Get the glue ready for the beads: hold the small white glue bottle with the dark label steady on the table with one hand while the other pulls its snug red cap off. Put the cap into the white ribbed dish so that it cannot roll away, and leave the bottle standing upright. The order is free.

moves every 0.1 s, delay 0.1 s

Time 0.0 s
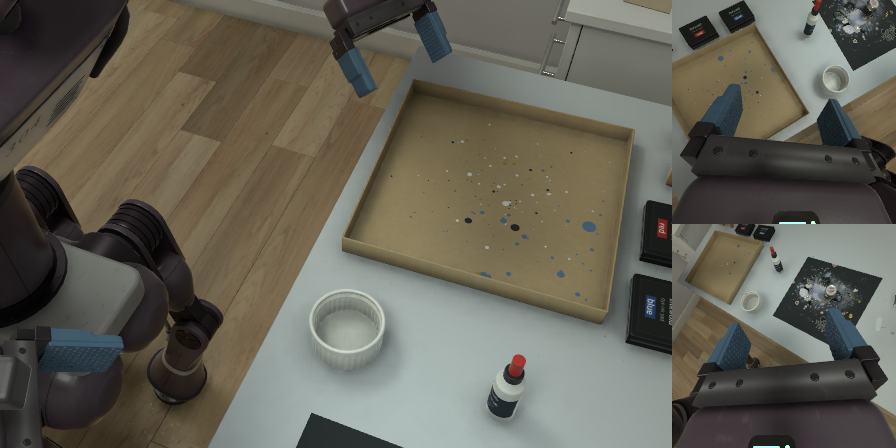C551 R466621307579554529528510404094e364642260 L522638421545564437416506447094e488593534

hold
R504502501500500499500e491484499 L501502502499500500500
R509505503501500498500e484466498 L504505505496501499500
R513508505501500497500e489468498 L506507509494501498500e489513511
R522514508501499494500e503481496 L510514515491501498500e484518516
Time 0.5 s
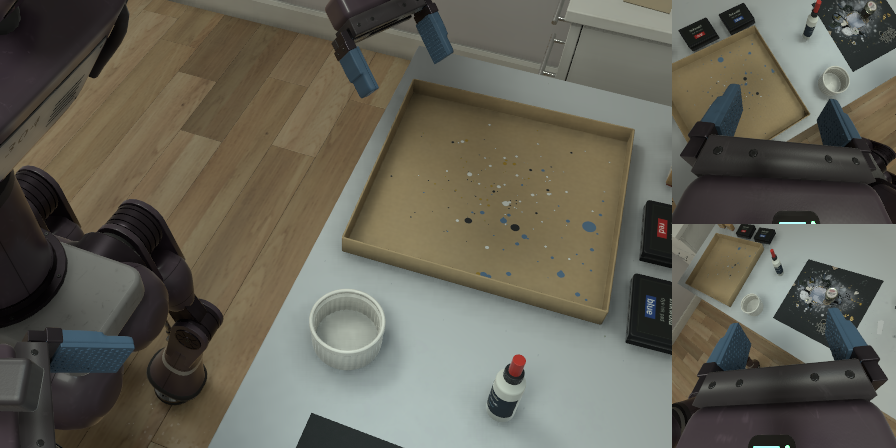C551 R468622308580553529528510405094e361636260 L523639422545561434415505447094e487595535

R531519510502499492500 L514521519489502497500
R529518510502499493500 L513522514490502497500
R521512508501499495500 L509517504493501498500
R514509505501499497500e510486496 L505513495495501499500
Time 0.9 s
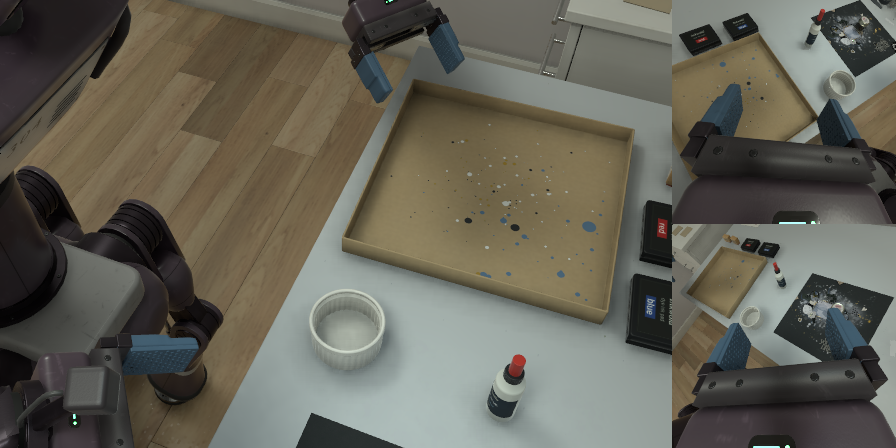C551 R479629312584545531530510405094e365628258 L528647428545550426414501449094e480602541

R512508504501499497500e510483498 L505512494496501499500
R513508505500499497500e511486498 L506513496496501499500
R513509505501499497500e512491498 L505513495496500499500
R512508504501499497500 L504512494497500500500e513495492
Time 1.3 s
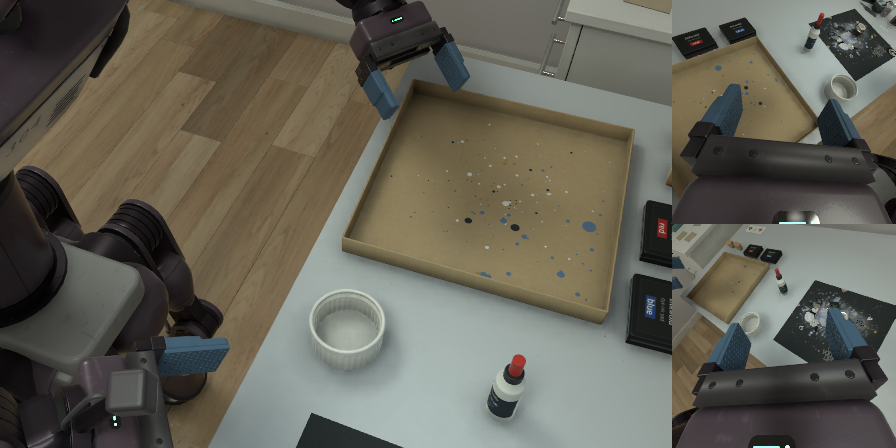C551 R484632314585541533532509406094e369622256 L530652426545544422414499449094e484602539

R509506503 L504508495498500500500e510496494
R506504503 L502504496e507503498
R505504503500499499500 L501503494499500500500e507510500
R505504502 L501502492
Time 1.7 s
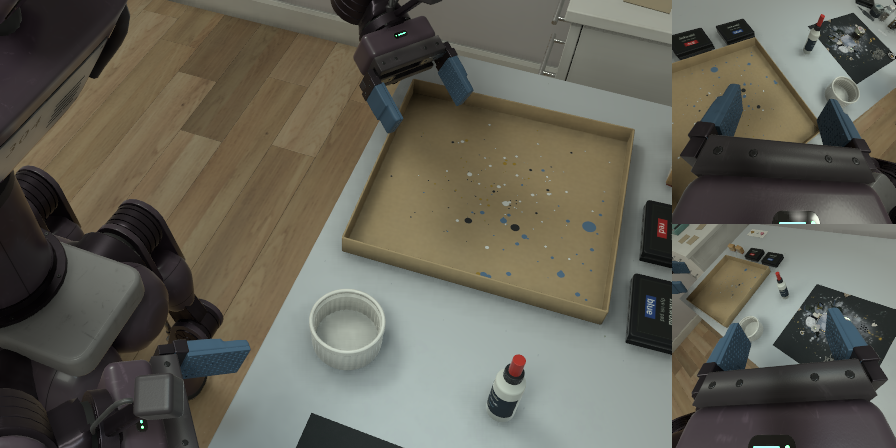C551 R488635315586539534533509406094e374621255 L531655423545542421414498449094e488602537

R505505501500499499500 L501503493499501500500
R506504502e507502499 L501502494
R506504502500500499500e507502499 L501502494499500500500
R505504502500500499500e506504499 L501502493
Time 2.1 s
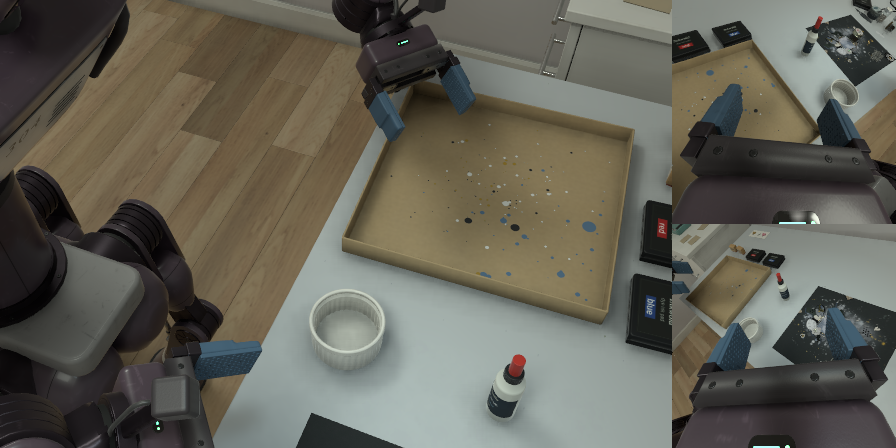C551 R490637316586537535534508406094e376622255 L532656420545541420413497450094e490607536

R505505501e504507498 L501503493499500500500
R506504502500499499500e506507499 L501502493
R505504502e507507500 L501502494499500500500
R505504502500499499500e505509500 L501501494e503516499
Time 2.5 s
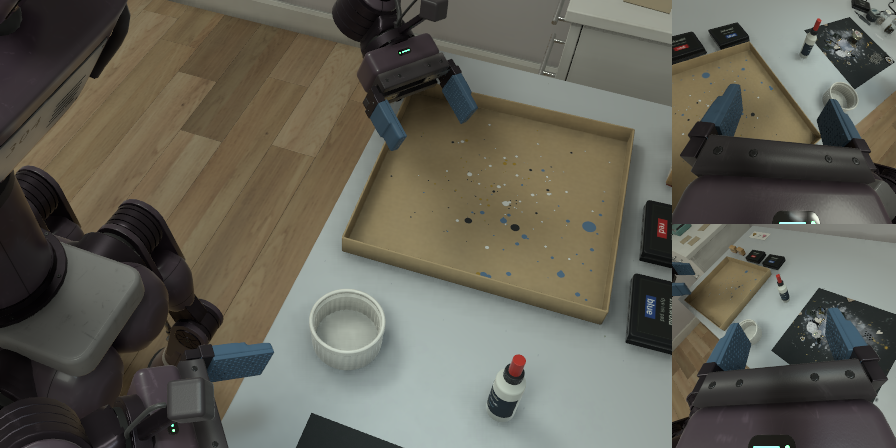C551 R493638317586536535535508407094e379624254 L532657417545540420413497450094e492613536

R505504502501500499500e505513500 L501502494499500500500
R506504502e506514500 L501503493
R506505502500499499500e506515500 L502503492499500500500
R516514506500498497500e517529502 L504503479e513535488
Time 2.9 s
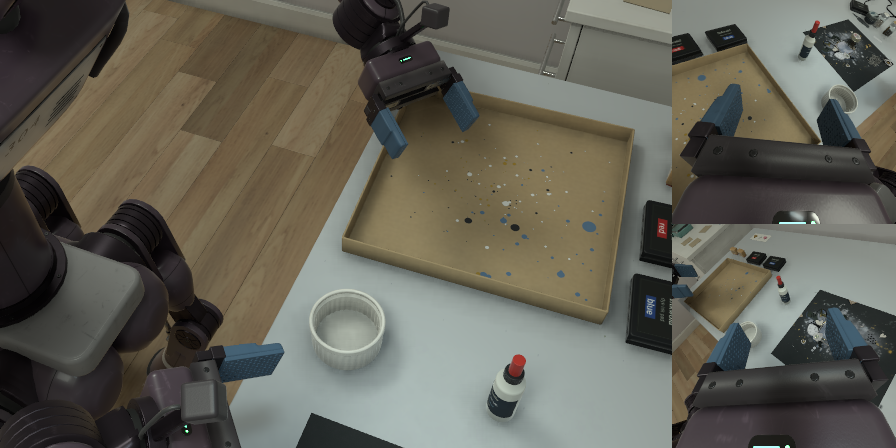C551 R495640317587535536535508407094e381629254 L533658415545539419413496450094e494619535

R529526511500496495500e530545506 L506504461499500501500e524558474
R538535515500494495500e538549509 L507505448500500502500e534559459
R539536515499493495482e538540510 L507502446502499502460e537544450
R537534516499493496500e537528510 L506497447505499503460e537529445
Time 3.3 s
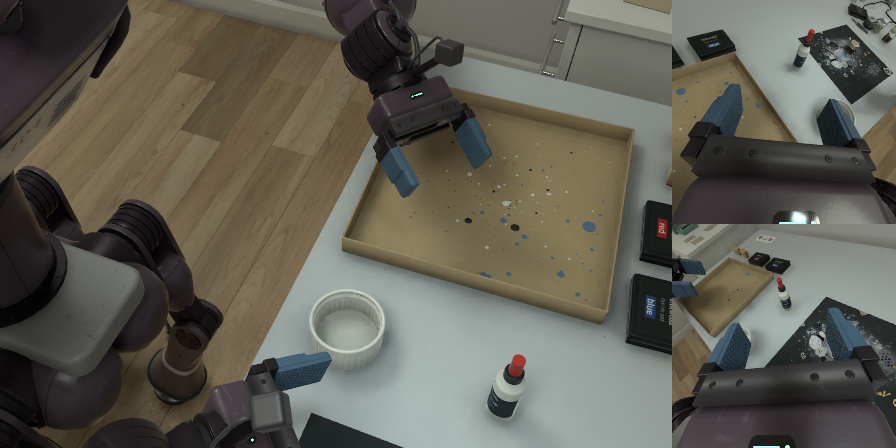C551 R507651322586530542542506409094e392644257 L535660398544540419413495450094e503638525

R537534516499492497500 L507496448507498504460
R538535517498491498500 L508498448510498505500
R538535517498491499500 L508498449512497506500
R535531517498491499500 L509497454513497506460
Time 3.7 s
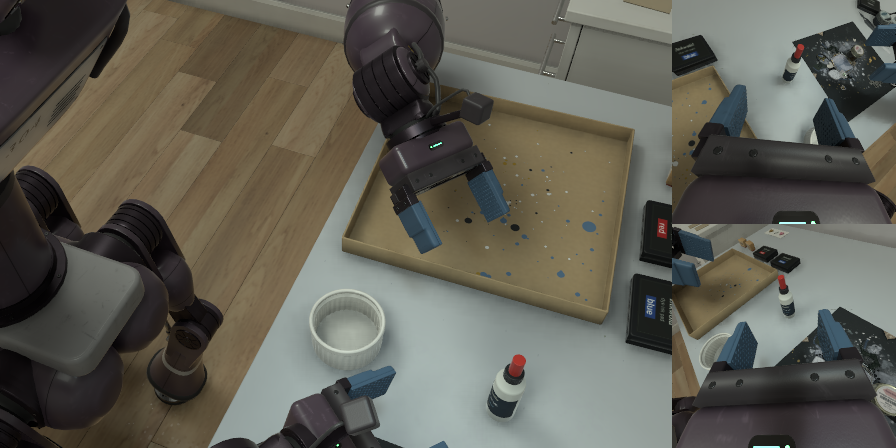C551 R523665330582527551553502415076e408653261 L538659377543551426415496448076e518647500

R532528516498491500500 L509499460513497506473
R525522513498493501500e543468504 L508501470511497505500
R520516509498496501500e527492508 L507502479508498503500
R514513507499497501500e510523512 L505503486506499502500
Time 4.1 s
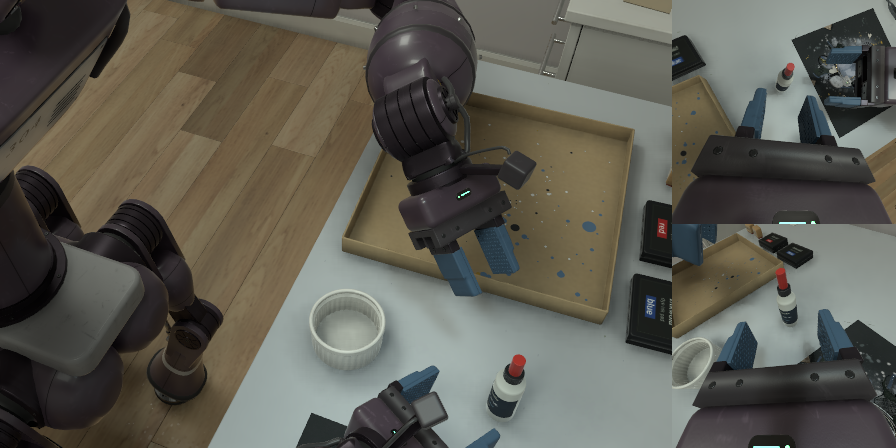C551 R535676336575528559562500421076e427644263 L542659361542566438417499444042e527645477

R510511506e504527511 L505503488
R508508503 L505503491
R504502502 L503500496
hold
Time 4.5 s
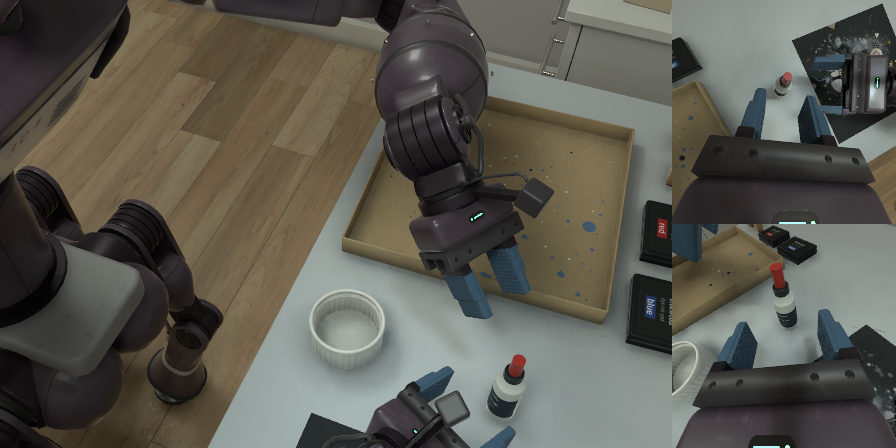C551 R539680339574529561564500423076e431652267 L544660357541569441418500443042e529644470

hold
hold
hold
R504503503 L502503496
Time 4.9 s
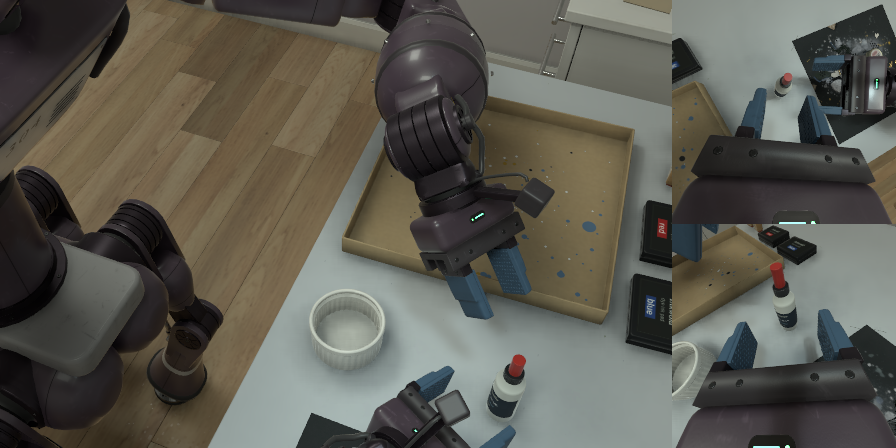C551 R539680339574529561564500423076e431652267 L544660357541569441418500443042e529644470

R508507506 L505507491
R513513510 L507512486
R515514511 L509513484
R517513514500499500500 L509513483
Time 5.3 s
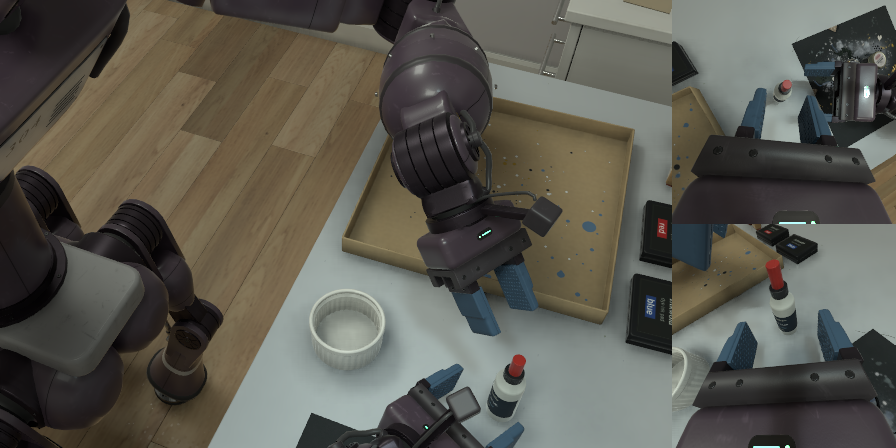C551 R543684342574529561564500423076e434654270 L546663353541569441418500443042e529646467

R517512513499499500486 L509513485500499500500
R516510512 L508513486
R514506511500500500476 L507511489
R511503509 L505509492
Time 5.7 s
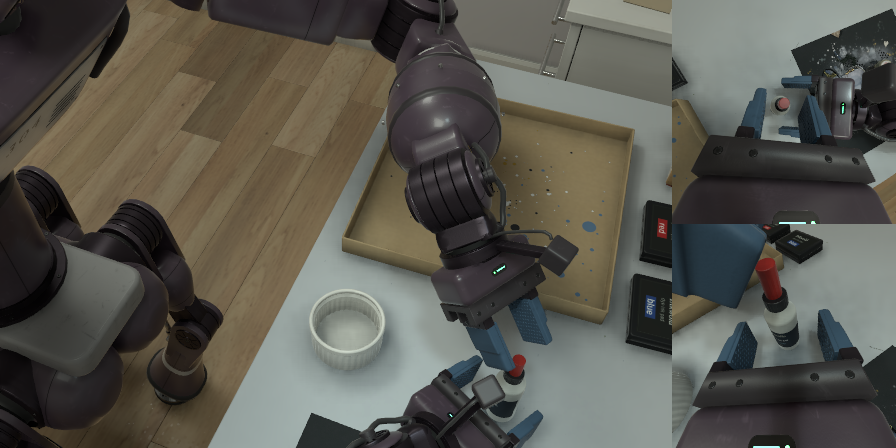C551 R550688347573529562565500424075e440660276 L550669346542569441418500443042e528648460

R508502506 L503506494
R504500503 L502503497
R501500501 L501501499
hold
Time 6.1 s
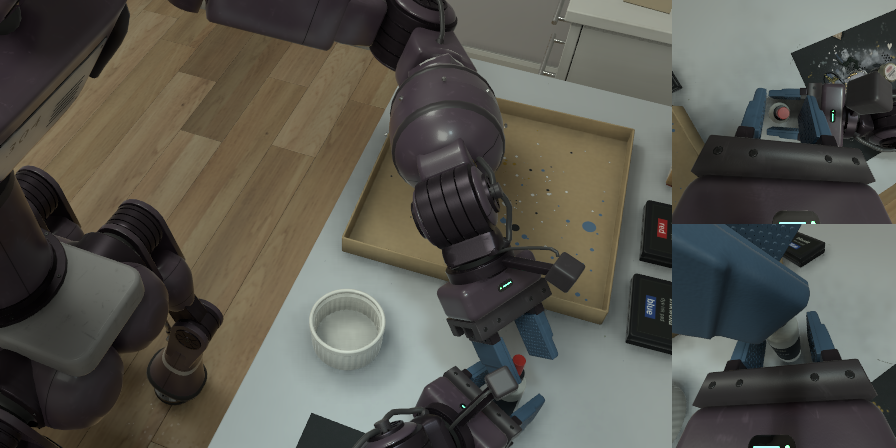C551 R552689349573529562565500424052e444661279 L551671344542569441418500443042e528649458

R500500499500500500475
hold
R500500500
hold
hold
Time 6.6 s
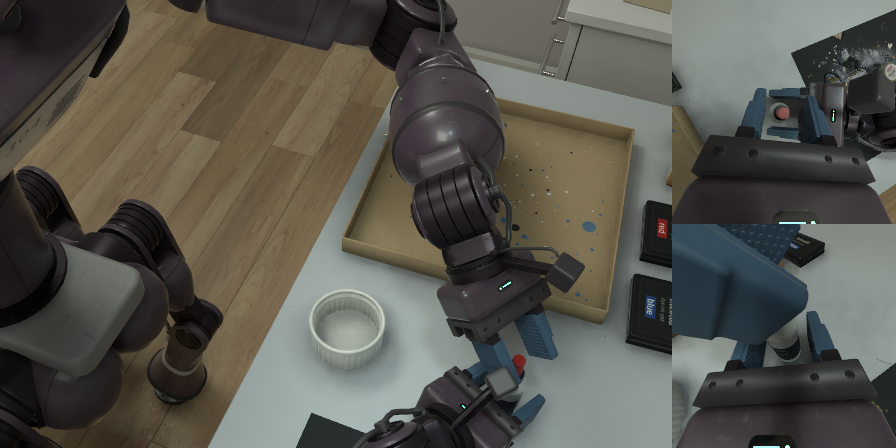C551 R552688349573529562565500424052e444661279 L551671344542569441418500443042e528649458

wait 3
R500500500500500500494
hold
hold
L500500501500500500460
L500500500500500500460
L500500500500500500460
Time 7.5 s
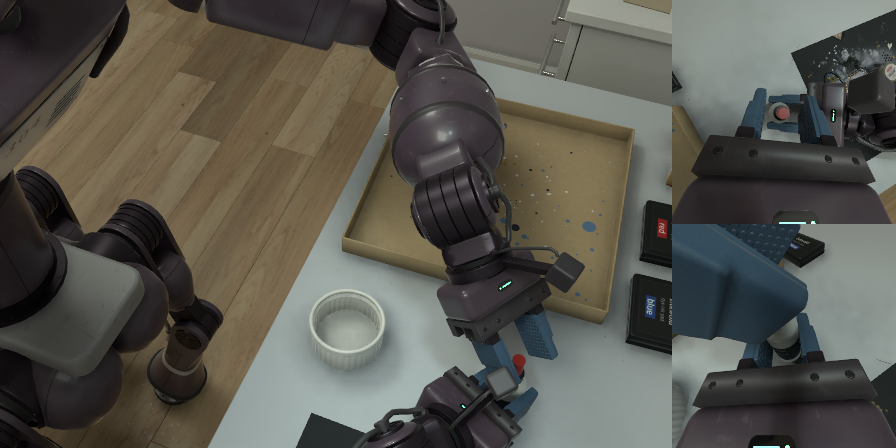C551 R552688349573529562565500424032e444661279 L551671344542569441418500443042e528649458

L500500500500500500462
hold
hold
hold
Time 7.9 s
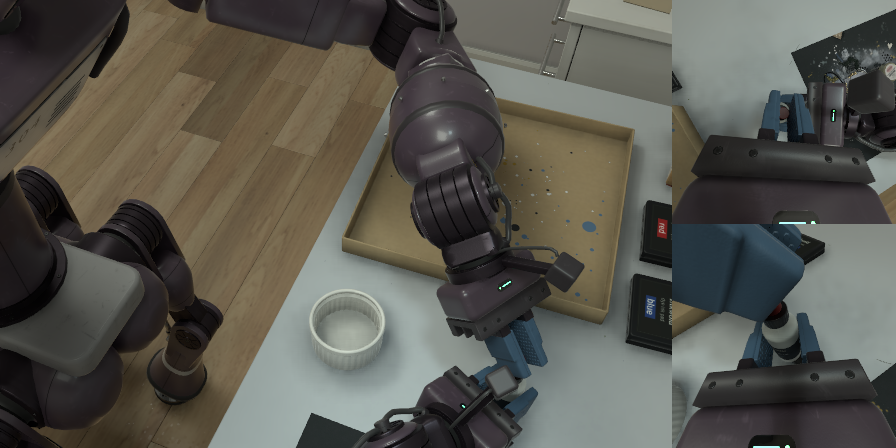C551 R552688349573529562565500424032e444661279 L551671344542569441418500443013e528649458

hold
L500499500
L500497500
L500494500
L500490500
L500489500
L500488500
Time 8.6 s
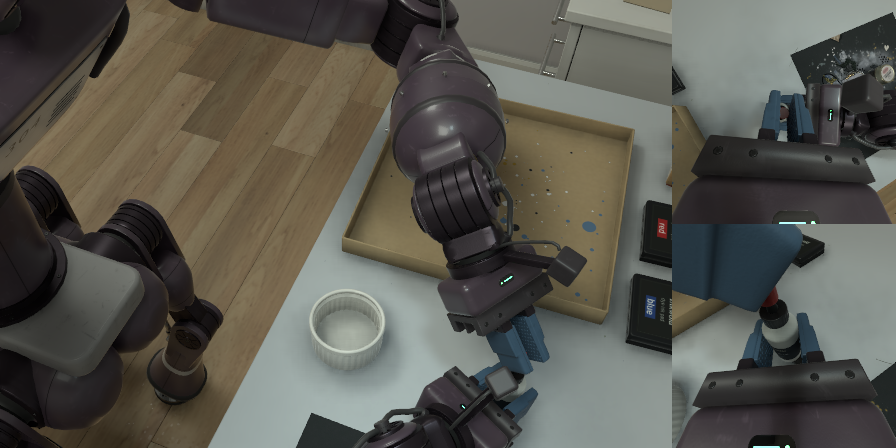C551 R552688349573529562565500424032e444661279 L551668344542569441418500442013e528648458

L500488500e501497499
L500489500
L500493500
hold
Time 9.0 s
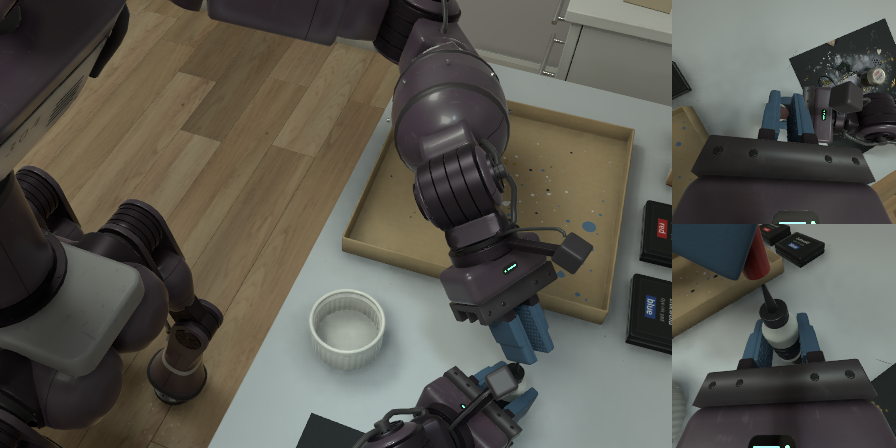C551 R552688349573529562565500424032e444661279 L551663344542569441418500442013e529646457

hold
hold
R500500500500500500540 L494493505500500501500
R500500500500500500540 L487487511501500501500
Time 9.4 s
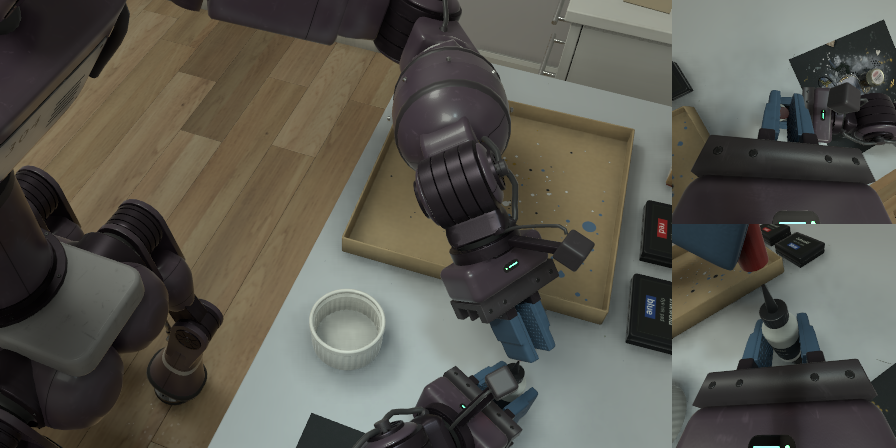C551 R552688349573529562565500424032e444661279 L551663345542569441418500442013e529646457

R500500500499500500540 L476486517502499502500
R500500500500500500540 L465492520503499502500
R500500500500500500540 L456500523503499503500
R499501500500500500533 L452507523504499503500
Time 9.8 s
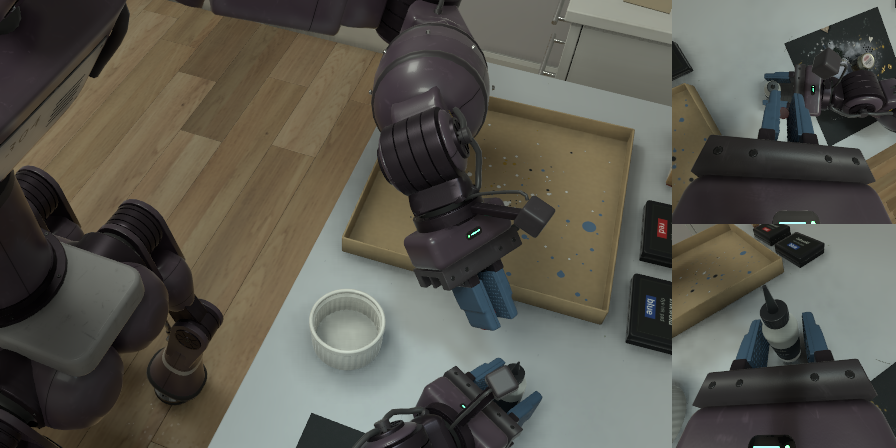C551 R552688349573529562565500424050e444661279 L539658352541572443419500442013e529644462

R498499498 L450513523504499503500
R494499495 L450516521504499503500
R487497489 L454518519504499503500
R480495484 L460520516503499503500
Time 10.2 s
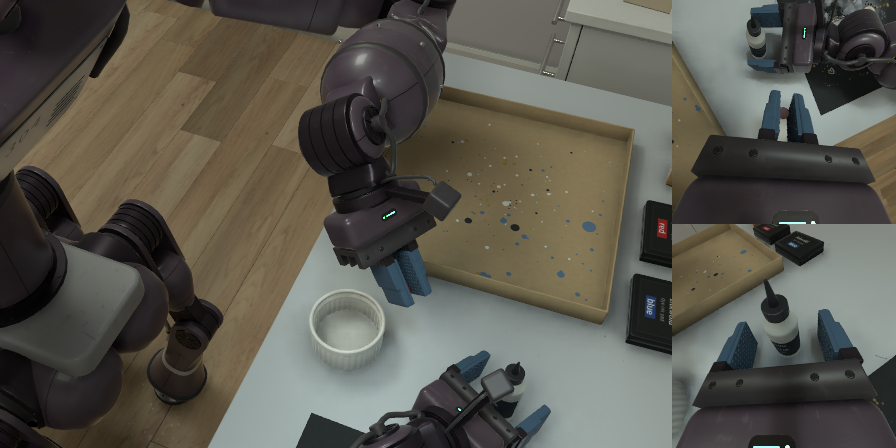C551 R551688348573529562565500424076e443660278 L519663362539576447420500440013e528647466

R474491477498500503500 L469521512503499502500e493518500
R470486475495500506500 L478521509502499502500e493517500
R469480474493501508500 L487517505e495512501
R470479476492500509500 L493513503501500501500e497508501
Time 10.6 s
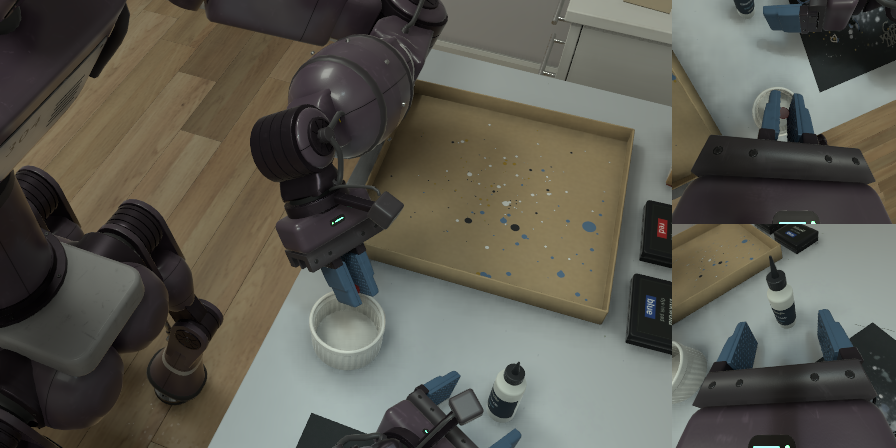C551 R540684338572536560564500423076e434652269 L508671366537578450421499439013e526653466

R475479480493500509500 L498508501
R480479484494500508500
R486483489495500506500
R491487492496500505500
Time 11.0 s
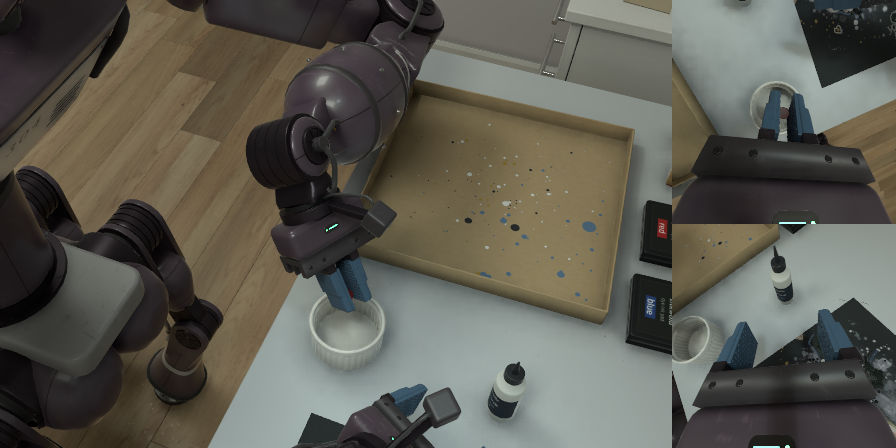C551 R530675330567550555564500423076e426639261 L507674367537579451421499439013e525655467

R495494496 L500500500
R498497499
hold
hold
L500507502504500502500
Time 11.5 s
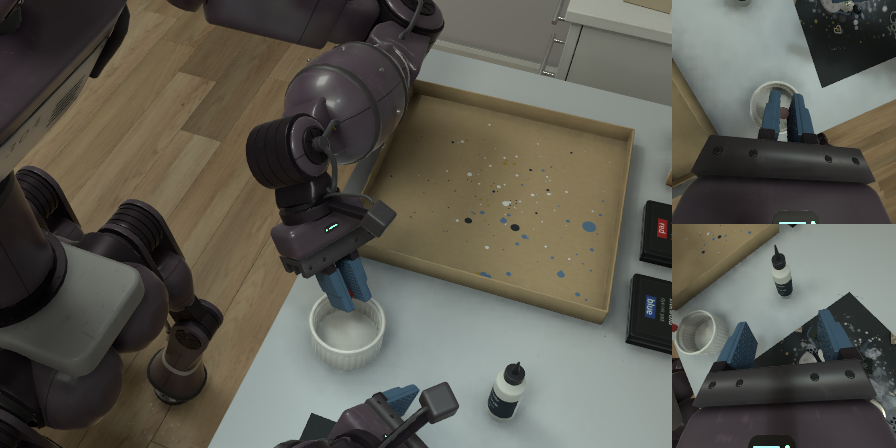C551 R528673329565553554564500423076e424634259 L507674367537579451421499439013e525655467

L500515504508500505500
L500523504511500509500
L500528503513499510500
L500528501511499508500
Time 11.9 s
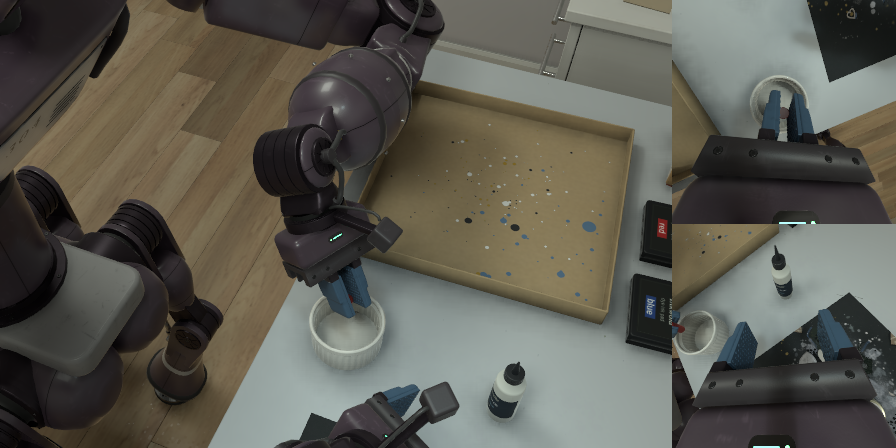C551 R528673329565553554564500423076e425634259 L507679368531586459421500439013e525656466

L500524500507500505500
L501519500
L501515499
L501511499
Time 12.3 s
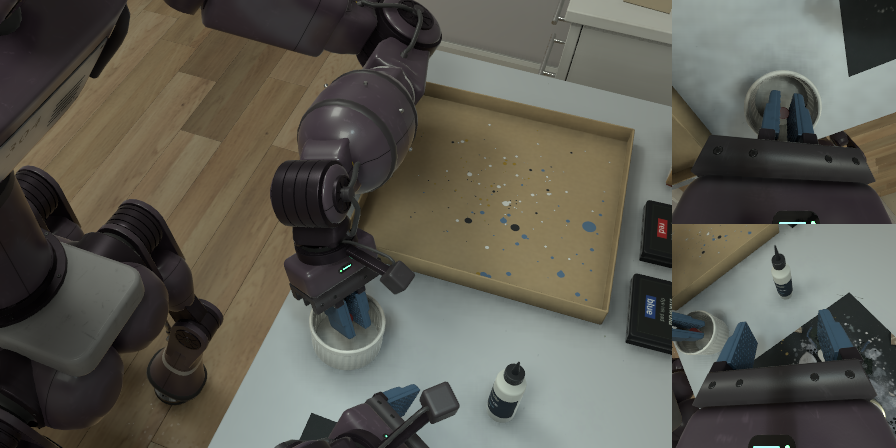C551 R528673329565553554564500423076e425634259 L507689368524592469421500439013e524658464

L500507499
L500503500
L500501500
hold
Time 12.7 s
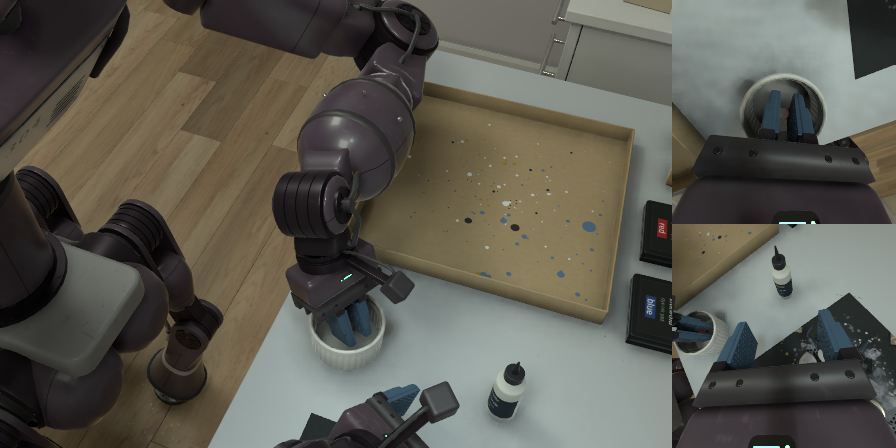C551 R528673329565553554564500423076e424634259 L507693368524592469421500439013e523660464

hold
L500501500500500500515
L500501500500500500507
hold
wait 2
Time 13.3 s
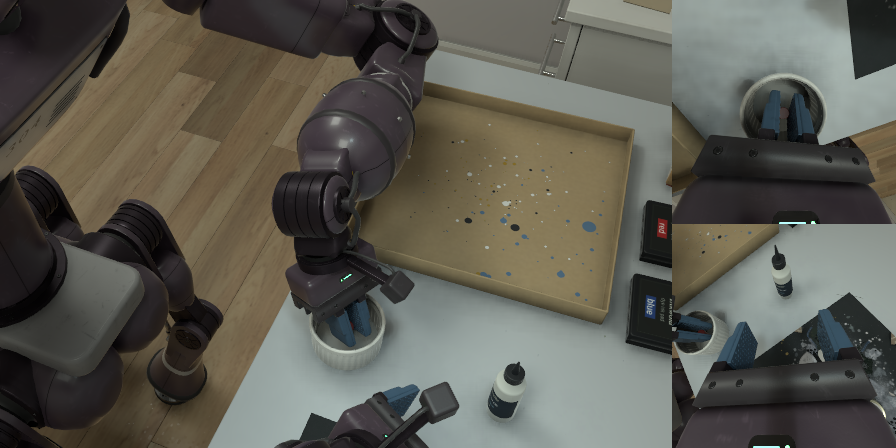C551 R528673329565553554564500423076e425634259 L507693368524592469421500439019e523660464

hold
L500499500
L500493500
L499486501
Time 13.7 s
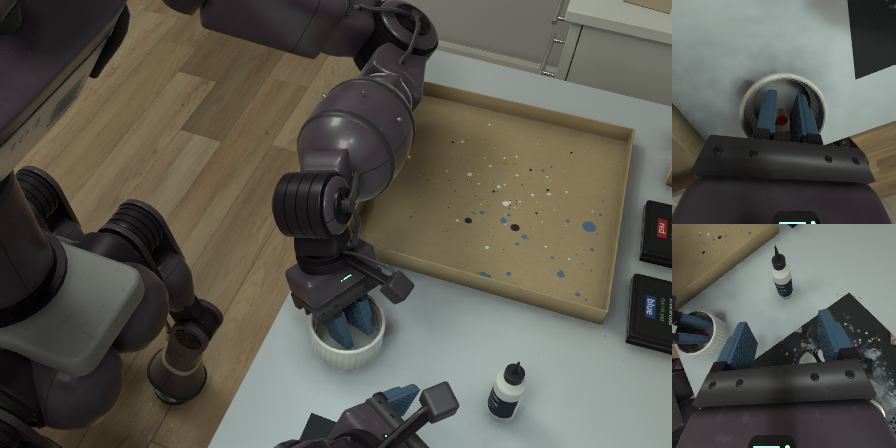C551 R528673329565553554564500423076e424634259 L507693368524592469421500439020e523660464

L498476502
L497470503
L498464503498500498500
L498461504496500497540
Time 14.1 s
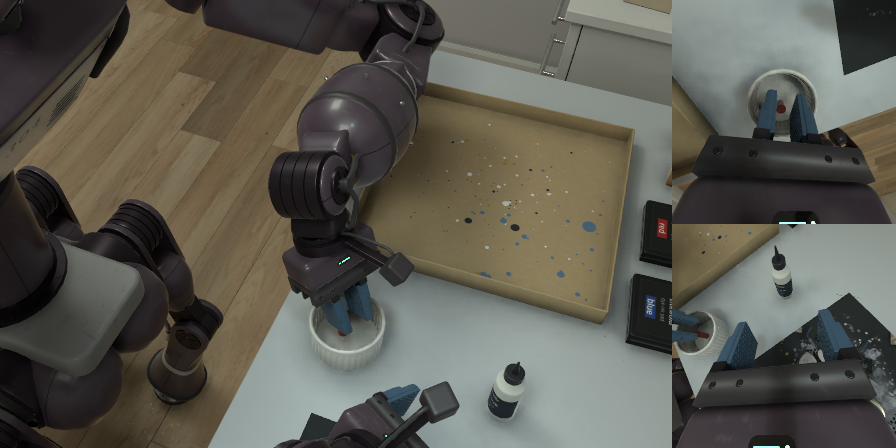C551 R528673329565553554564500423076e424634259 L506684369524592469421500439020e525656464

L497463504495500496540
L498468502495500496540e504490500
L498477501497500497540
L499484501498500499532
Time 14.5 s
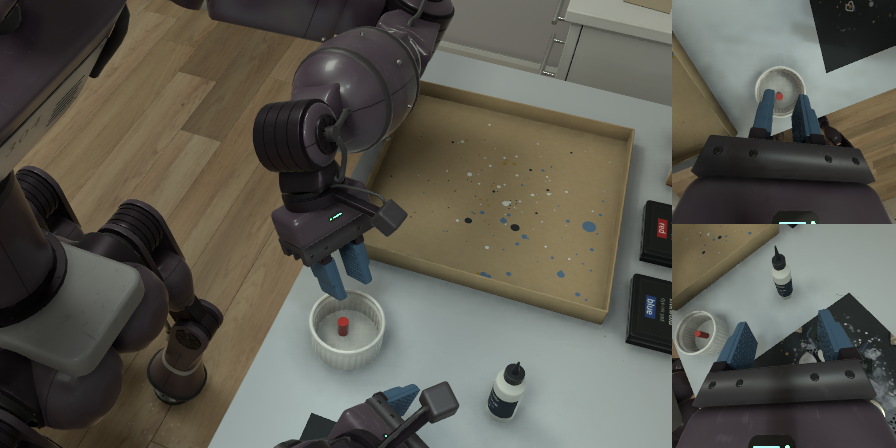C551 R528673329565553554564500423076e424634259 L505670370529589463421500439025e528649464

L500491501498500499500
hold
L500500500500500500500
hold
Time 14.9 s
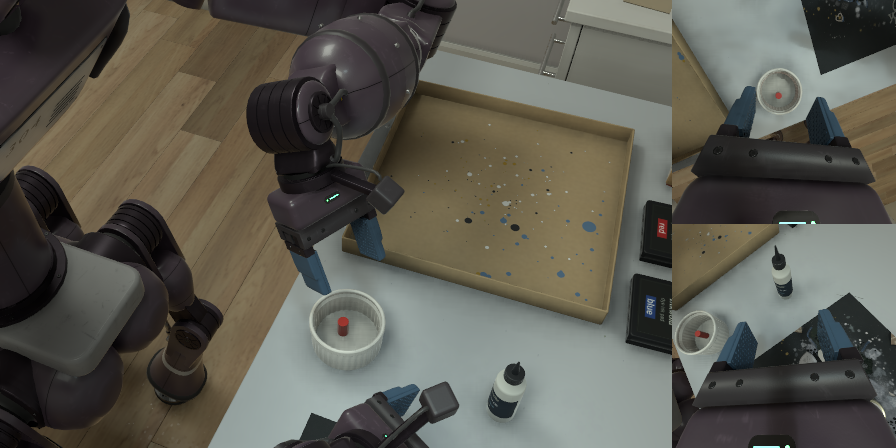C551 R528673329565553554564500423076e424634259 L505664371531586460421500439064e528648464

hold
hold
hold
hold
